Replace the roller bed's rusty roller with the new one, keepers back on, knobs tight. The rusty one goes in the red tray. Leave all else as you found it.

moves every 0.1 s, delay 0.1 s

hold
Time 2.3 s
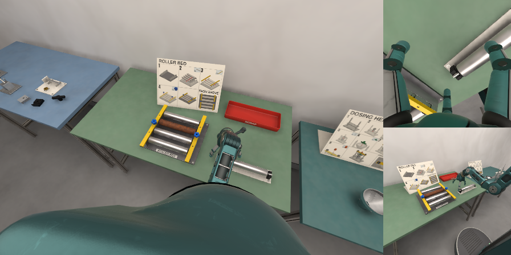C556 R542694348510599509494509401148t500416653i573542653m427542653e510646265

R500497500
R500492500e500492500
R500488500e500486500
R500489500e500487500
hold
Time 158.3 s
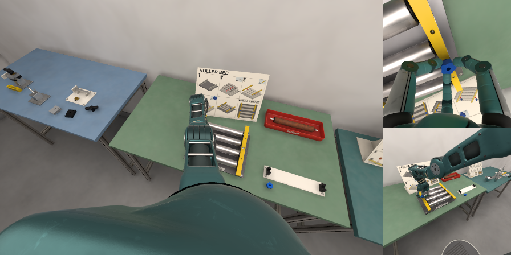C556 R507695373496598521475478594025t500481650i519511651m482510651e503613315

R498502502501559502500i461474464
R499501502502559502500i461474464
R499501503502559501500i461474464
R499502503502559500500i461474464
R500502504502560500500i461474464
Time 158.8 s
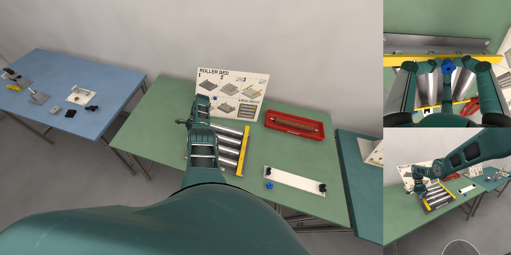C556 R506695373518597513574477564025t500481650i519511651m482510651e506615314

R501502504502560501500i461474464
R502502503502560500500i461474464
R502502503502559499500t501532480i461474464
R502502503502559499500t501532480i461474464
R503501502502560499500t501532480i461474464
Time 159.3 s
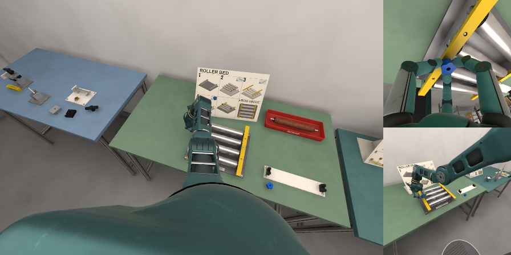C556 R506695373521597490589477461025t500481650i519511651m482510651e506621309

R504501502501559499500t501532480i461474464
R504502501501559499500t501532480i461474464
R503501501501548499500t501532480i461474464
R502501500501525499500t501532480i461474464
Rt501532480i461474464
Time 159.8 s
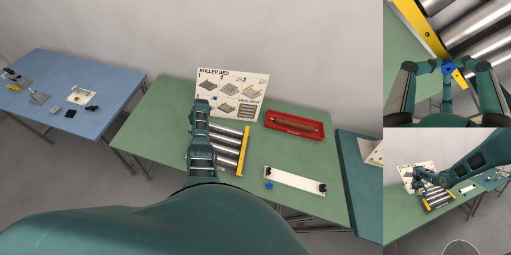C556 R506695374503597478517478404025t500481650i519511651m482510651e505625305

Rt501532480i461474464
Rt501532480i461474464
Rt500519490i475483483m523487486
R501499500498499499500t500502499i497498499m503499499
R501498500497497499500t500499500i501500500m499500500
R501499500498492499500t500499500i501501500m499501500
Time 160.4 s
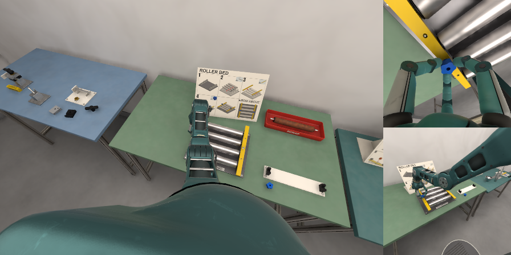C556 R506695374504597478515477404026t500479650i519511652m482511651e504625305

R501499499499480500500t500499500i501501500m499501500
R500498499499461500500t500498500i501501500
R499498498500446500500t500492501i506504500m493504500
R498498499500441500500t500490501m492505500
R499498499500441501500t500490501i506503500m493504500
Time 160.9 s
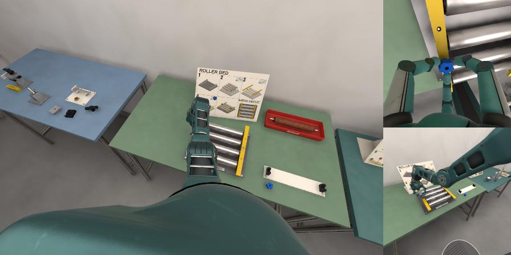C556 R506695373517597481562475426034t500474651i522513652m478513652e505623306

R499498500500441501500t500496500m497502500
R500500499500441500500
R500500499499441500500t500502500
R501500498499441500500
R501499499499441500500
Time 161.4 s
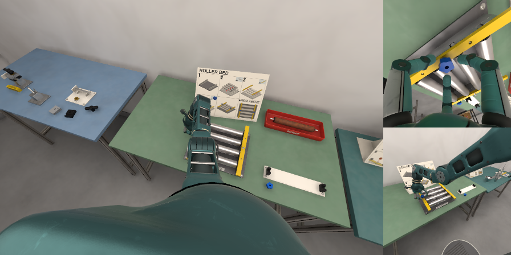C556 R506694373524597506594475524049t500467652i528516652m472516652e505620309

R501500499499441500500
R501499500500441500500
R501500499500441500500
R501500499499441500500
R501499500499441499500
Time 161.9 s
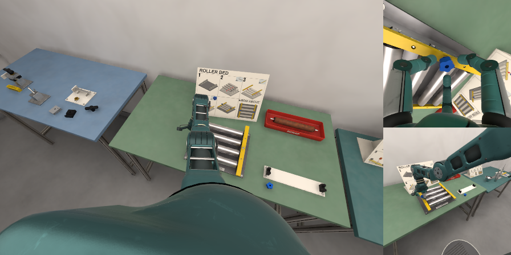C556 R507694373505597525519475595048t500468652i528516652m472516652e505617312

R501499501500441499500
R501500501500441500500
R501500501499441500500
R500500501500441499500
R500500501500441499500
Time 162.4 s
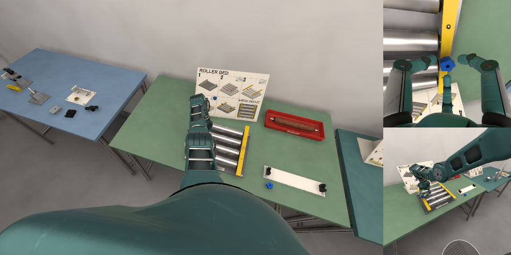C556 R507694374480597515423475559048t500468652i528516652m472516652e503618311

R500500501500442500500
R499500501500441500500
R499501501500441500500
R499501501500441500500
R499502501501441500500
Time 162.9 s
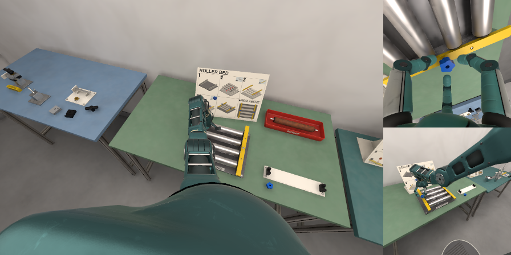C556 R506694374478597488414475456048t500468652i528516652m472516652e503622308

R499502501501441500500
R500502501500453500500
R501500501501476500500
hold
hold
